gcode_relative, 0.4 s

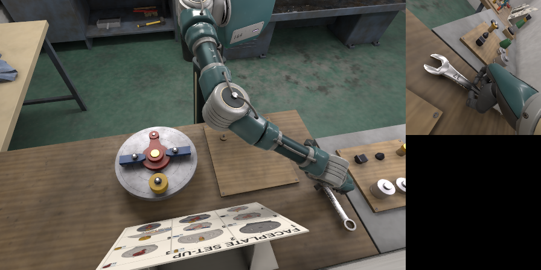R 636 18 0, 2 -5 -100, 21 98 -4, 9, tips 18 29 109, 18 62 107, 6 45 63, -10 43 55, -22 42 51. Base. Camera 686 -514 734, -49 31 -82, 51 86 2

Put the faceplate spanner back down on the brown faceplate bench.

G91 G1 X0.5 Y0.7 Z-3.7 A8.0 B-0.6 C0.9 S0.0
M100 (index) -0.3 1.5 2.3
